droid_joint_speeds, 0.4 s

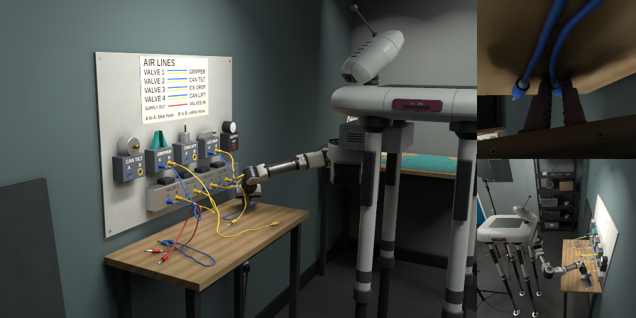R joints 69 89 -104 107 41 -81 99, 792 -254 876, 42 -55 -72, 79 62 -1, 14. Torso joints 654. Base. Camera -270 1587 1491, 50 -84 -19, -86 -51 0

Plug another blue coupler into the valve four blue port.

[0.04, 0.02, 0.04, 0.05, 0.03, -0.02, 0.00, 1.00, 0.000, 0.000, 0.000, 0.000]
